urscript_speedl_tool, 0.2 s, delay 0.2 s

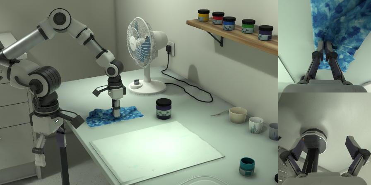R -250 567 953, 0 100 0, -33 -1 -94, 96. L -118 774 1673, 0 100 0, -40 0 92, 4. Camera 806, -1 37 93, 100 2 0

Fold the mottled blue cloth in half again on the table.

speedl(in_tool([0.000, 0.000, 0.000, 0.00, 0.00, 0.00]), a=5) # right
rq_move(0) # right
speedl(in_tool([-0.001, 0.012, 0.025, -0.03, -0.01, 0.00]), a=5) # left
rq_move(255) # left
